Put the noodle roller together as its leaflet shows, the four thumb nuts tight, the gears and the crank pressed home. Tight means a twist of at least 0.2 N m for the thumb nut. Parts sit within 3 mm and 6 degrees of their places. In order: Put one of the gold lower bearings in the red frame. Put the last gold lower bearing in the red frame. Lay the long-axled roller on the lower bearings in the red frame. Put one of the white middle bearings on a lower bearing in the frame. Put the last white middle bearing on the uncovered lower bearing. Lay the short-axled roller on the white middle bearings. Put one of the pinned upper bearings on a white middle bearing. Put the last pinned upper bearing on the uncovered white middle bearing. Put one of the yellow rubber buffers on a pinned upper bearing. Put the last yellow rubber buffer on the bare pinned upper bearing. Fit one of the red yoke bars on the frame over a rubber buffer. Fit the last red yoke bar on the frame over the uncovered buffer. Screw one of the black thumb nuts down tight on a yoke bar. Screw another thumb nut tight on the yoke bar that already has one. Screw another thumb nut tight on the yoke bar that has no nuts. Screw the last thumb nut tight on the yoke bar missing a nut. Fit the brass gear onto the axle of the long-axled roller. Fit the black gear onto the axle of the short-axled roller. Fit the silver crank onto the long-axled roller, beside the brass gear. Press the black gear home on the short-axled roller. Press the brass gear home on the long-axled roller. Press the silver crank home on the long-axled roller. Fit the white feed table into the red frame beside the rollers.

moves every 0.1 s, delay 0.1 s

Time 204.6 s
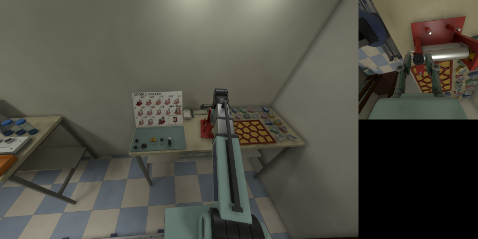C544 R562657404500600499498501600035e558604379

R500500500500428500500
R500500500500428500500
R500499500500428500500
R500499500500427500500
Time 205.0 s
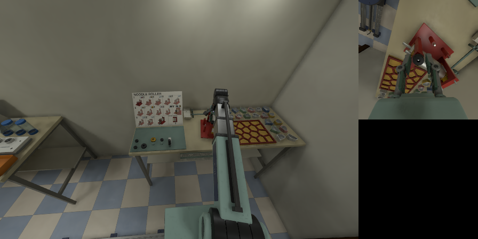C544 R561657404501600500436501576035e558604379

R500499500500427499500
R500500501500427499500
R500500501500428499500
R500500501500428500500
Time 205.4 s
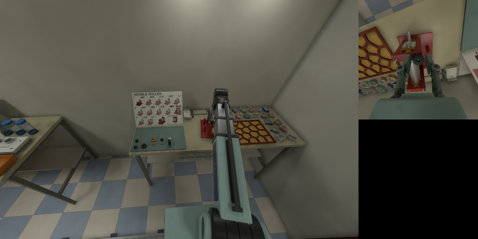C544 R561656404501600500400501499035e558604379

R500500500499428500500
R500500499499428500500
R500500499500427500500
R500500500500427500500
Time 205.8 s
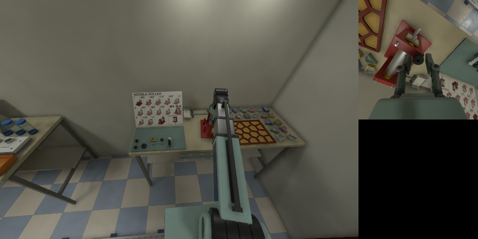C544 R561656404501600501422501437035e559604380

R500500500500427500500
R500500500500428500500
R500500500500428500500
R500500500500428500500
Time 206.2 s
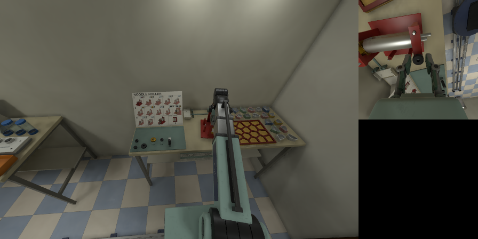C544 R562656404500600501489501401035e559604380

R500500500500428500500
R501500500500428500500
R501500500500433500500
R501500500500443500500
